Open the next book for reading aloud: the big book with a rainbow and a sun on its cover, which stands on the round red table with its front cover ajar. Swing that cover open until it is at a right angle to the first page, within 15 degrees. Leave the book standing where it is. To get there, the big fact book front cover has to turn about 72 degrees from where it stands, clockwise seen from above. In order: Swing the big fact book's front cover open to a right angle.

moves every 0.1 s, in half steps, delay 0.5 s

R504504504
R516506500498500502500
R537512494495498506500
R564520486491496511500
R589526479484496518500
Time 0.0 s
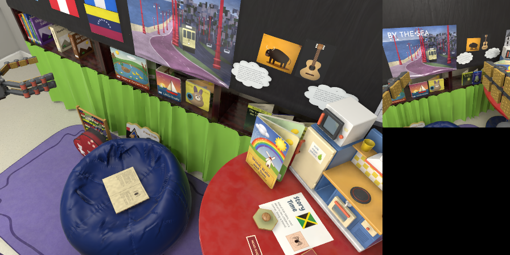C546 R391619425575509566566500425132e344538316

R601530476480496522500
R603530476480496522500
R603530478480496522500
R603530478478496522500
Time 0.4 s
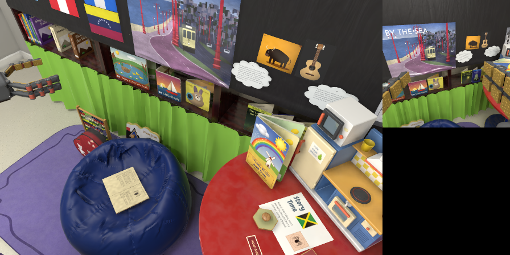C546 R396620424574513566567500425132e345537315

R603532476478496520500
R605530477480496518500
R607530477482498518500
R605528481482498516500
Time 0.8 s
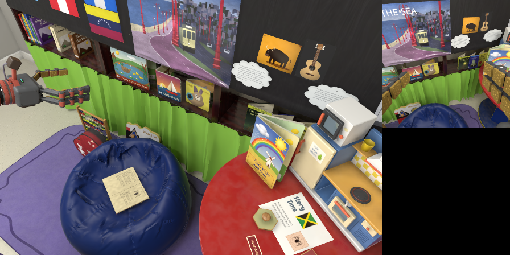C546 R418626418568533565569501428132e351535307

R602526482484496514500
R605526481485496512500
R605528475487498511500
R603528478489498509500
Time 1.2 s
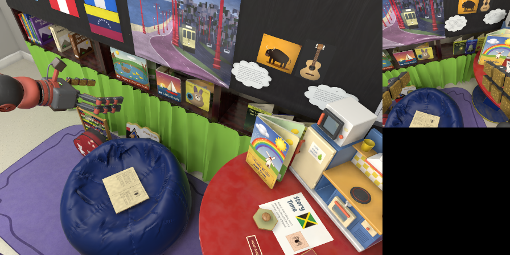C546 R441632412559551562572501430132e357534306

R604530483491498505500
R608530485494498503500
R608532485498496502500
R606530485500496498500
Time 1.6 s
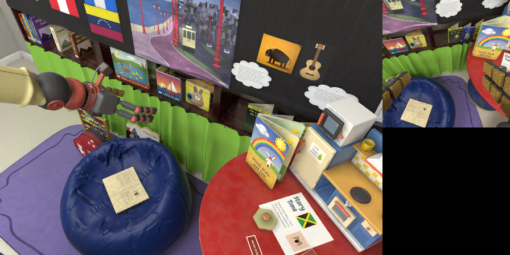C546 R464638406551564557574501433132e366541309

R606530485502498496500
R608530485505498494500
R610530487507496493500
R610532487509496491500
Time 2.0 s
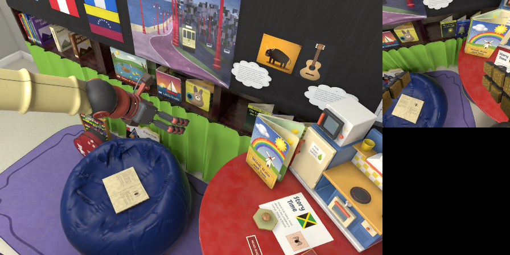C546 R487645401546570555576501435132e379552312

R610532489511498489500
R609534491513498489500e564562482
R609536495515498489500
R609538499515498488500
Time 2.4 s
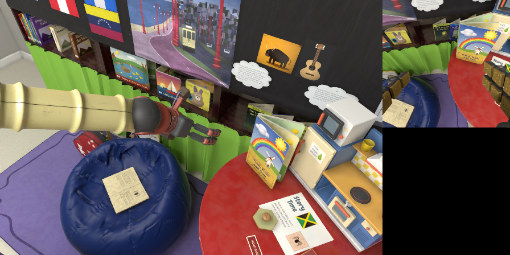C546 R510651397545568558578501438132e394563315

R606542503515498488500
R606540507515498488500
R599540512515498488500
R586542523515498489500
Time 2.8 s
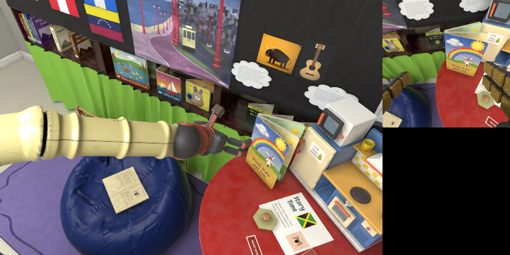C546 R533658394547560564580501440132e410578316

R568538527511498491500
R547530529507500495500
R526518523504502496500
R509510515
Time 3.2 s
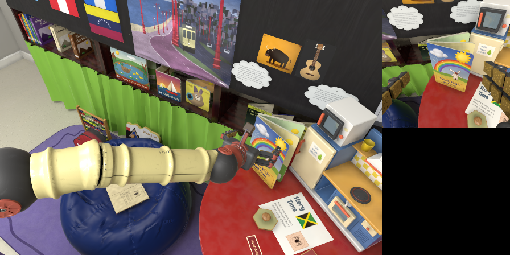C546 R558667394549549572583501444132e430604316

R503504506
hold
hold
R504510504500500500500e500506484
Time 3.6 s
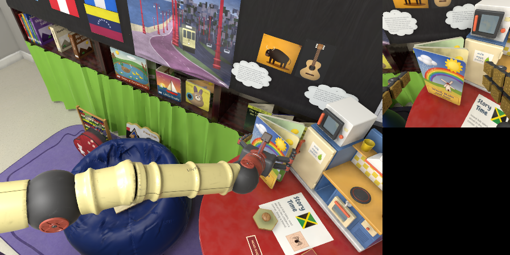C546 R568673398549543576584501445132e438616318

R504516504e498510484
R502530504e500520484
R504534504e500528484
R502550502e500538484
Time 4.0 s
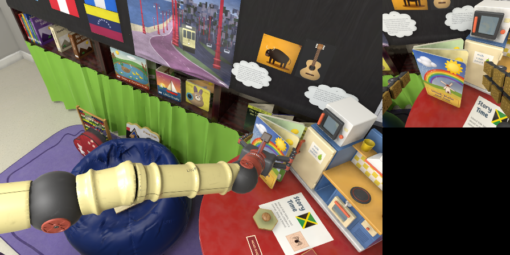C546 R569673399550542576583501444132e439618319

R504556502e502544484
R504558502e502546484
R502556504e500544484
R502550504e500540484
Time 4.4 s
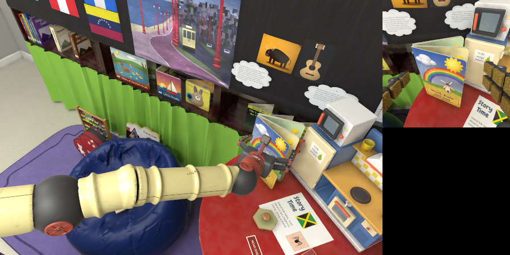C546 R569678399550542576583501444132e439624319

R502546502e500538484
R502546502e502538484
R502544502e502536484
R504542502e502534484
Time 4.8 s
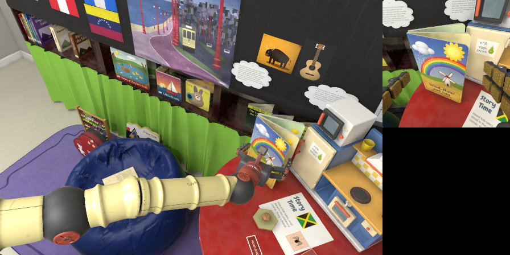C546 R569688399550542576583501444132e439632319

R504540502e502532484
R504540502e500532484
R502538504e499530486
R502536504e500528484
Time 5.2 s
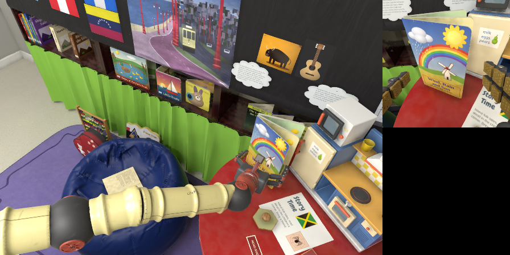C546 R569697399550542576583501444132e439641318

R502534502e500526484
R502536502e500526484
R504534502e500524484
R504530504e502522484
